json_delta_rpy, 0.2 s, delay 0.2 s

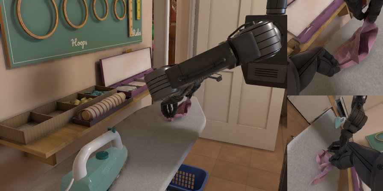R 392 -124 987, 39 6 -92, 15 98 13, 0, tips 11 37 104, 22 40 105, 2 40 106, -10 38 102, -23 40 92. L 437 -14 913, -5 -9 -99, -93 37 1, 0, tips 12 -31 104, 17 -41 105, 4 -41 105, -11 -38 103, -23 -40 91. Base. Camera -9 1013 1366, 48 -82 -30, -86 -50 0

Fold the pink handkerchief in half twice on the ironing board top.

{"left": {"position": {"x": 4.3, "y": -0.3, "z": -2.4}, "rotation": {"roll": 0.7, "pitch": 1.3, "yaw": -0.2}}}
